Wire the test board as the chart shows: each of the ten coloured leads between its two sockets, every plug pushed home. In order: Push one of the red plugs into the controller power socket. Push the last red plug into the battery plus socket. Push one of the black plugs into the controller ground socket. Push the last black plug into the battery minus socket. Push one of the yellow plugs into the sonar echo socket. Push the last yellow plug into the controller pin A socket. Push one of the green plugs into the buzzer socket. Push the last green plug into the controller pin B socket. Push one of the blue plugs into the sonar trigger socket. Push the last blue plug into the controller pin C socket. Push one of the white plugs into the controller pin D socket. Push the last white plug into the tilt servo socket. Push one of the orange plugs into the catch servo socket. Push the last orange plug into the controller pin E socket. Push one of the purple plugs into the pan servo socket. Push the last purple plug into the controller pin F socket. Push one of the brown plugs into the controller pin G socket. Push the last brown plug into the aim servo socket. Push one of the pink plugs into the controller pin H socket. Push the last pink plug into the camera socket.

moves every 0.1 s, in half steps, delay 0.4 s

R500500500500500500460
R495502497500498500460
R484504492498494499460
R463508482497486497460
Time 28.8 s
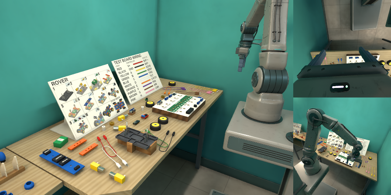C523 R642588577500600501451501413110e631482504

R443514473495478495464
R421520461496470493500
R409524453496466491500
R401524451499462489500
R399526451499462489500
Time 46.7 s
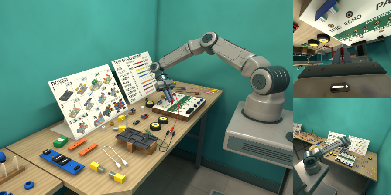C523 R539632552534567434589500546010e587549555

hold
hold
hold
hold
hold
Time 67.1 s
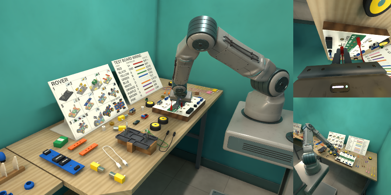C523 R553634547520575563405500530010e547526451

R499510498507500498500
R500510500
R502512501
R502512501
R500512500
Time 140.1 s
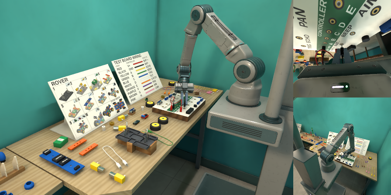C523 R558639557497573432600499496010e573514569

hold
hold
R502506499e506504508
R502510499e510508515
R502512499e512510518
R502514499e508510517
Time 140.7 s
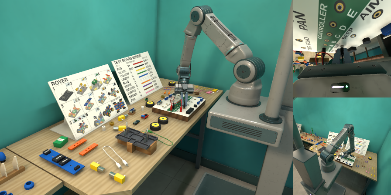C523 R558640557497573432600500496010e573515570

R501516498e509510515
R501516498e507510514
Re506508510
hold
R501508498
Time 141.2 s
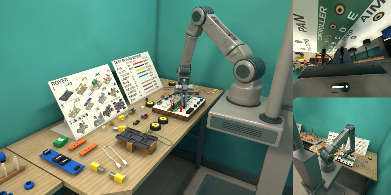C523 R558642557497573431600500496010e575516573

R501506498e507502506
Re507502506
hold
hold
R501502498501498498510e505500503
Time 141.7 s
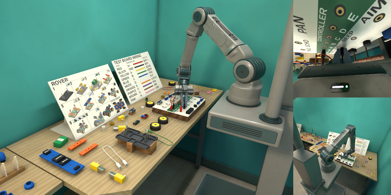C523 R558642557497572431600500496010e578517575

R500498500501498498508e509496504
R501494504e514496508
R501488511e519492507
R502474523e535486509
R501458533e545476508
R502442538502502501500
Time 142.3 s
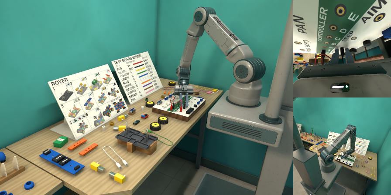C523 R558642557498573431600499496018e579517576

R503434536504504501503
R508430533506508500500
R516430533511514499500
R524432535517522498500
R528436536521528497500
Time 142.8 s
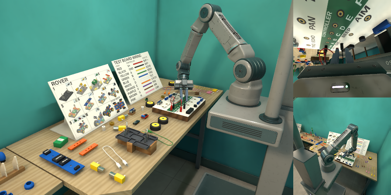C523 R559634563498573432600499496018e587512577

R530444541524530494500
R534450544524530494500
R537462549525530492500
R542474552523530492500
R545488557521532489500
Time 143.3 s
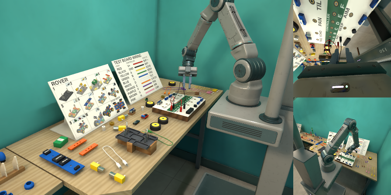C523 R563616572489581442598499481021e598497565

R548496562522532487500
R550498563523530485500
R550500563523530485500
R552500563523530485500
R551500565521530483500
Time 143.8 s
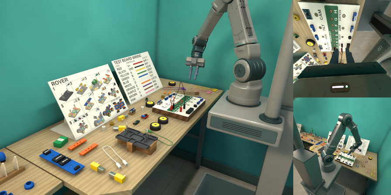C523 R573608585482592464589500455021e606488553

R549500565519530482500
R550500563518532480500
R552500561518532480500
R552498563516532479500
R550500563514530479500
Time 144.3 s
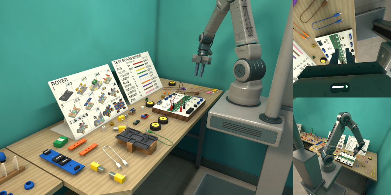C523 R587607603489599488572500430021e608486551

R550500563514530477500e464518517
R552500561512530476500e459522522
R552498563512530476500
R552500563511532476500
R552500563509532473500
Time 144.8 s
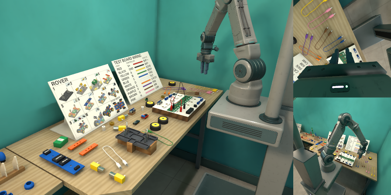C523 R600607619505600503550500413021e603489554

R550500561507532473500
R549504558505530474500
R544516553505530474500
R540530546503530474500
R533546538503530474500
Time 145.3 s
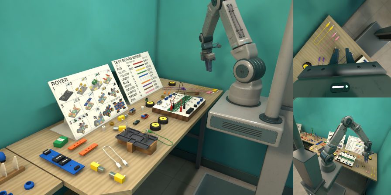C523 R612607633525597507526500404021e594495561

R529558532501532473500
R526566528498532475500
R522570526498530475500
R524570525496530474500
R522570525496530476500e491624556
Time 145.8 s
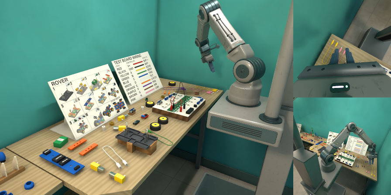C523 R623612646547588500500500400021e584511574

R522572520495526480500
R521570516494520484500
R516562508497514489500
R514552504
R508536500501502498500
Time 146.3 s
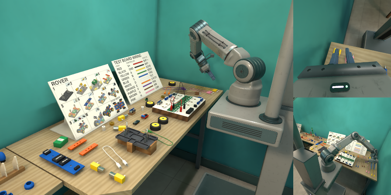C523 R629630653563576482472501404021e578540590

R504520499
hold
R502502501
hold
hold
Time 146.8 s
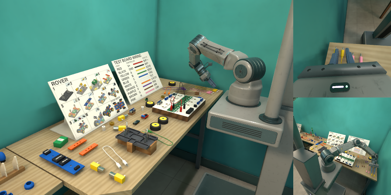C523 R633644655567569473462501408021e581558597

hold
R501504498
R502508499
R502512501500502500500
R504512501
R504512501
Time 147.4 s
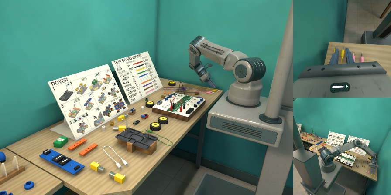C523 R633646655567569473462501408021e581559597

R502512501499500502500
R500512500
R500510500
R498510499
R500510500
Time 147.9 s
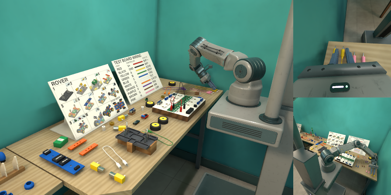C523 R634649655567569472461501408021e582561598

R500512500
R500512500
R498512499
R500500500
hold
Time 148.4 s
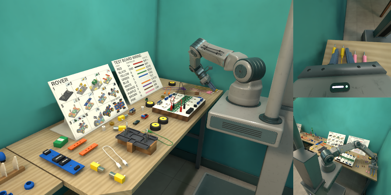C523 R634652655566570472461501408021e583564598

hold
hold
hold
hold
R501500498500500500479
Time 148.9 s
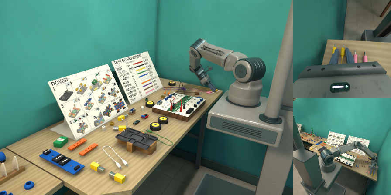C523 R634652655566570472461501408021e583564598

hold
R500500500
hold
hold
hold
R500498500
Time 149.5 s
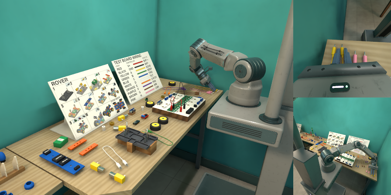C523 R634652655566570472461501408011e583564598

R500492500
R500482500
R503466497501496502500
R509450496503490505500
R516430494502482507500
R521416491502476509500
R525404490503472511500
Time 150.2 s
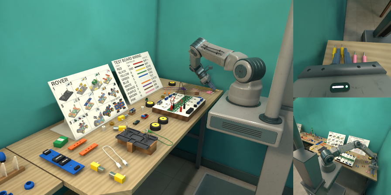C523 R634650655566570472461501408011e583562598

R528398489503468513500
R530396487502466515500
R526394486500464516500e532380440
R520394487500464516500e540386436
R511394489500464516500e549392432
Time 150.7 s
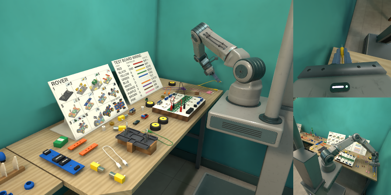C523 R639630653564576487479501402011e581540591

R507394489498464516500e558398428
R503392488496464515500e563410426
R497392487495464517500e563420426
R489396487493464517500
R480404482493464517500
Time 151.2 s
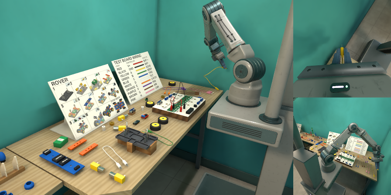C523 R644600650553585508515501401011e593505572

R470412480492464514500
R459422475492462514500
R450432470490464514500
R443444464490464514500
R438452461488464513500
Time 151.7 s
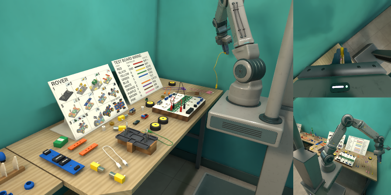C523 R641574646536592518545500411011e607488554

R431464455486464513500
R424474451486464513500
R417486447487464511500
R412492442487464511500
R409498439485464510500
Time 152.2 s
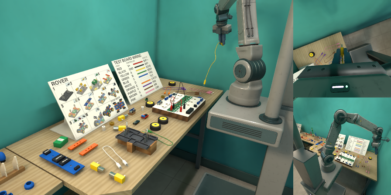C523 R628561637521596519569500428011e613482542

R406500440483464508500
R406504440484464506500
R408508441484464506500
R414514442484468506500
R421524446486472505500
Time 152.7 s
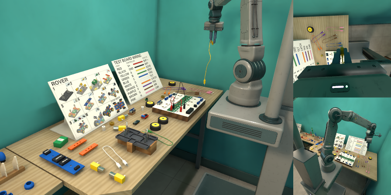C523 R604558621506599511590499457011e616479531

R426534451489476503500
R431542455489478501500
R435550458487482501500
R438556459487484503500
R442564460485488502500
